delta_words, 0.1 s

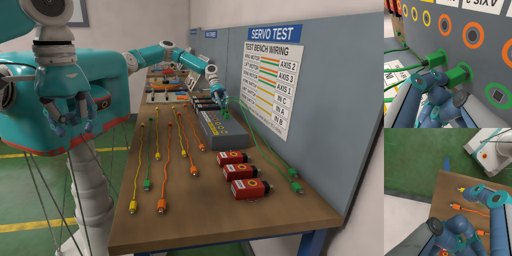R -220 169 372, 0 100 0, 38 0 93, 0, tips 0 26 79, 32 0 123, 0 32 123, 15 0 92. L 151 326 1033, 22 65 -72, -81 54 23, 0, tips 0 -25 79, 10 0 123, 0 -13 124, 15 0 93. Base. Camera 1256, 0 39 92, 100 0 0

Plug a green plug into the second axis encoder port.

R right 0t500497505i500500500m500500500r503500492 L down 3 tipaway 0t500502506i491500496m500511496r503500491 B500500500
